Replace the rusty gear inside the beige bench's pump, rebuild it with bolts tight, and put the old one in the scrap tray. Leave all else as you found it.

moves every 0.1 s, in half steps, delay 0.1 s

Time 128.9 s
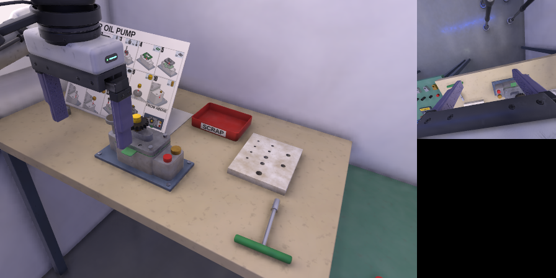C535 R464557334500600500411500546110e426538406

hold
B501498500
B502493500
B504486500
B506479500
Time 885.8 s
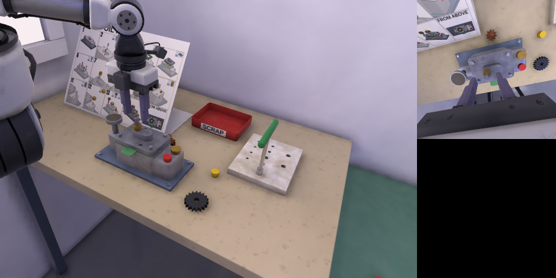C535 R462593404501600500589500454043e376524376

R542486457500506500500
R559504440500508500507
R571512432500508500500
R576514436500508500507
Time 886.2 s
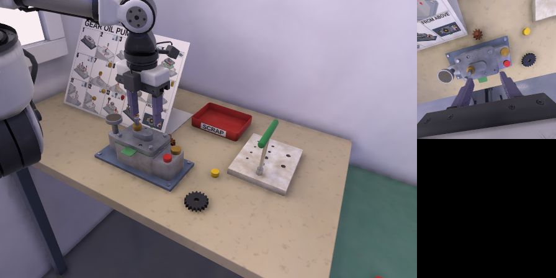C535 R471590394500600500587500450058e381521379

R576516441500508500500
R570518442500508500505
R567524444499508498500
R564532444499508498500
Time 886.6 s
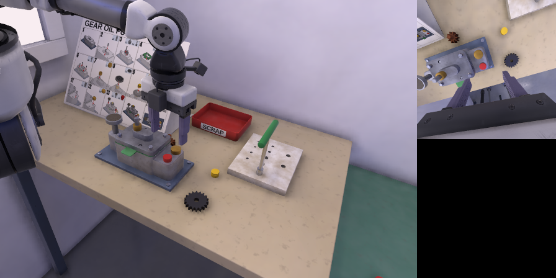C535 R486593382500600500584500445070e396519389

R560544449499508498500e581520544
R555552452500508500500
R547560459500508500500
R541564463500508500500
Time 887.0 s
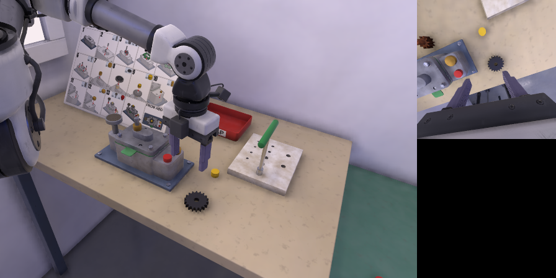C535 R497601373500600500581500441070e413522398

R526566474
R514566484
R504562495
R499556498
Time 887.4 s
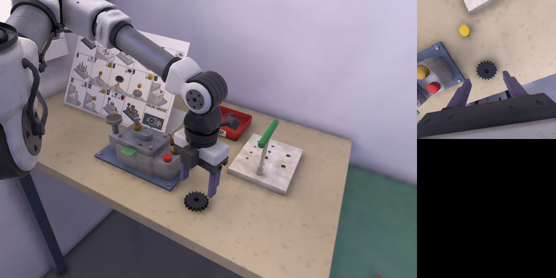C535 R503616367500600499579500439070e425528403

R498548501
R501538502
R501526502
R500514500
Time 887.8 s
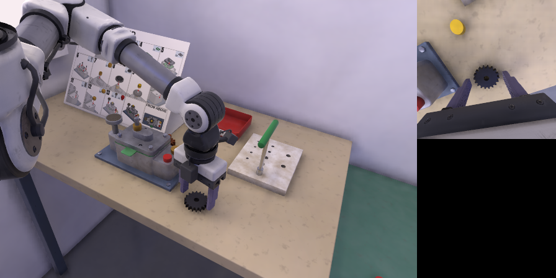C535 R503626367500600499579500439070e427534405

R498506501
hold
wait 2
R500502500500500500496
R497504499500500500493
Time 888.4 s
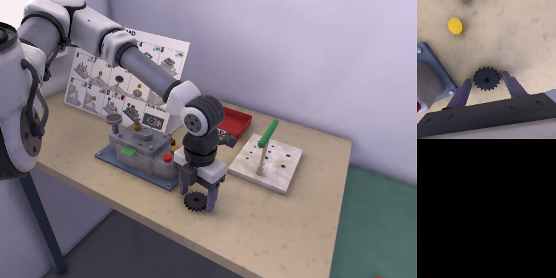C535 R503627367500600500579500439070e427535405

hold
hold
hold
R500500500500500500493
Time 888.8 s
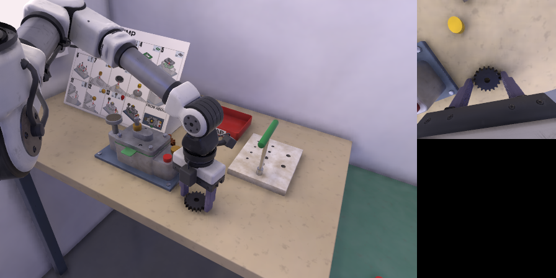C535 R502627367500600500579500439063e427536405

hold
R500500500500500500493
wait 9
R500496500
R500490500
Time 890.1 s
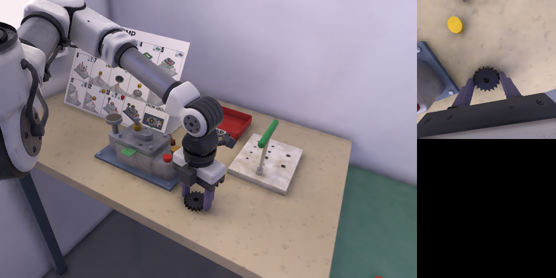C535 R502627367500600500579500439055e427536405

R500480500
R500472500
R499462498
R500452500
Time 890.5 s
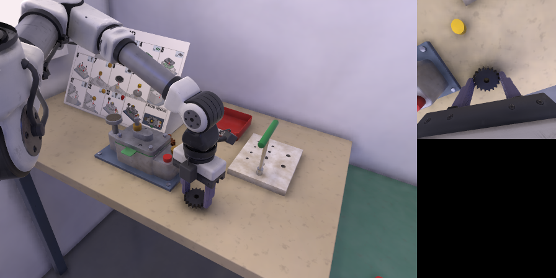C535 R502624367500600500579500439055e426534404

R500444500
R497438502
R486436511
R473434521
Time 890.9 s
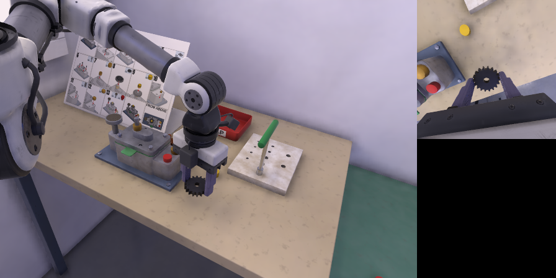C535 R502613367500600500579500439055e423527403

R461434532
R453438538e421478467
R451442542
R451446542
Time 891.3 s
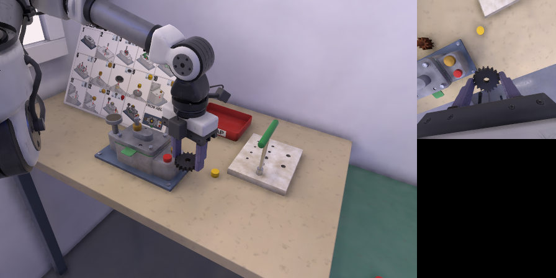C535 R495600373500600500579499439055e410521397

R452456544
R451470550
R448484556
R443492556
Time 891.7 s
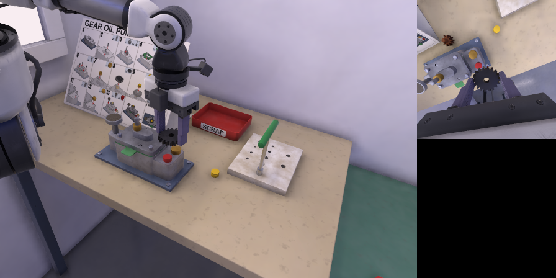C535 R485591382500600500579500439055e396519389

R442494558
R440494559502498499500
R442496555
R446496550
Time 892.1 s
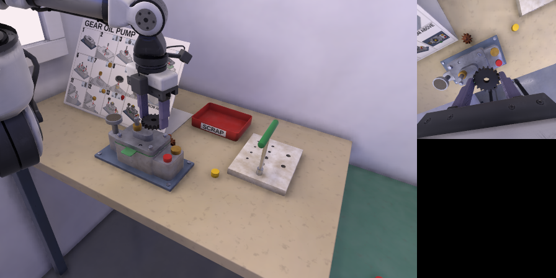C535 R473589394501600499579499439055e384521382

R456500539
R467502530
R480510517
R489516509
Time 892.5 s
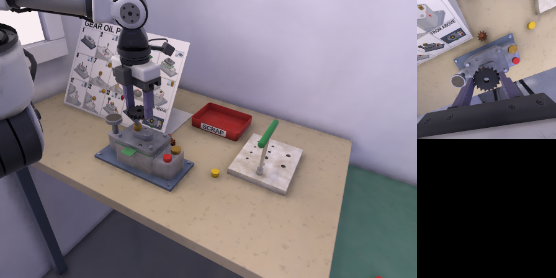C535 R464589402501600500579499439055e377523376

R497516502
R498510501
R500504500
hold
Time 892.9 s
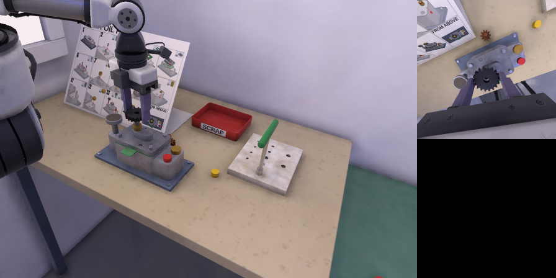C535 R462592404501600500579499439055e377524376

hold
R499500498
hold
R497502499
R496504500
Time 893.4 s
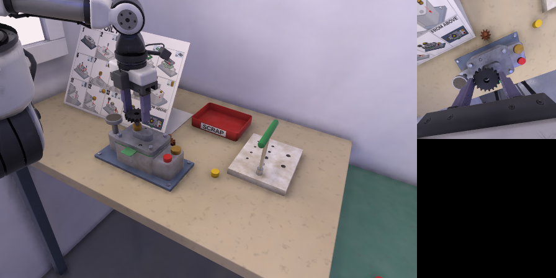C535 R462593404501600500579499439055e376525376

R496506500
hold
R500504500
R500504500
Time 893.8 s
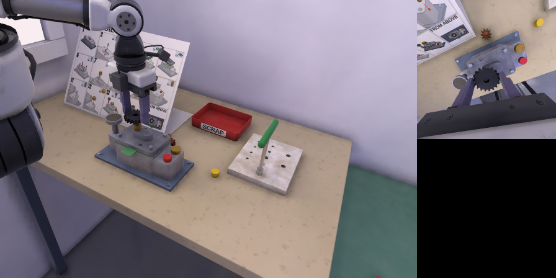C535 R462594404501600500579499439055e376525376

R500504500
R501504502
R503506501
R503508501
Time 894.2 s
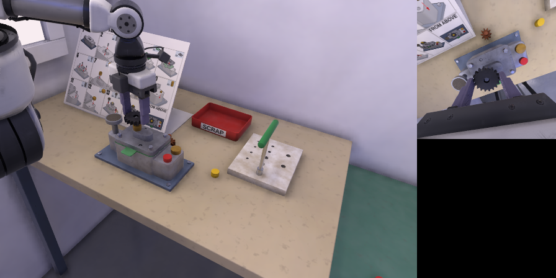C535 R462595404501600500579499439055e376526376

R500508500
R500508500
R500508500
R500508500
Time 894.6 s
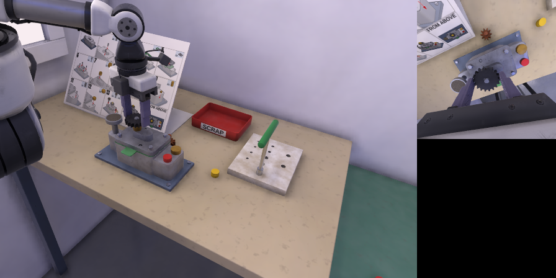C535 R462597404501600500579499439055e376526376

R500506500
R499504498
R497502499
R497502499
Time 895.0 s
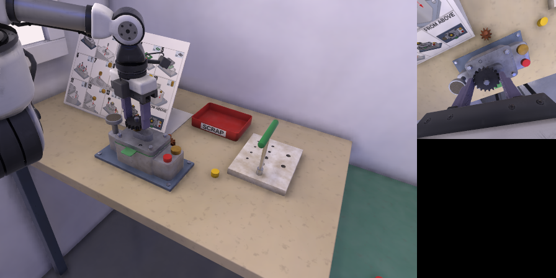C535 R462598404501600500579499439055e376527377

R500504500
R500504500
R500500500
hold
